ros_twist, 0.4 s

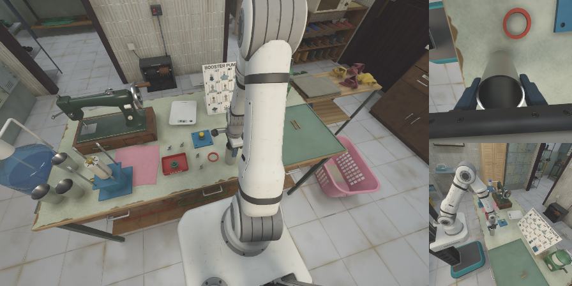R 408 -89 114, 0 0 -100, 100 -4 0, 61. Base. Camera -6 128 801, 56 -17 -81, -30 -96 0

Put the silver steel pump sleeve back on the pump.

twist: {linear: {x: 0.000, y: 0.000, z: 0.019}, angular: {x: 0.00, y: 0.00, z: 0.00}}
gripper: {position: 0.050}
cmd_vel: {linear: {x: 0.000, y: 0.000}, angular: {z: 0.000}}
